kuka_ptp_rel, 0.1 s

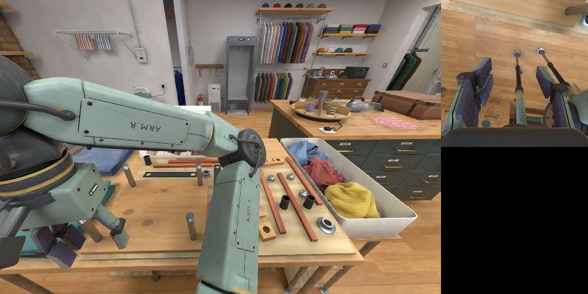R joints 35 107 -39 126 -42 115 -63, 427 132 241, 0 1 -100, -11 -99 -1, 64. Torso joints 618. Base. Camera 241 -28 510, 81 -26 -52, -31 -95 0

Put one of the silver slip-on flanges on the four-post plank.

PTP_REL {A1 5.93, A2 -1.24, A3 -0.60, A4 1.28, A5 -0.74, A6 -0.20, A7 -4.41}
GRIP(55.7)
SET_torso({t1 3.2})
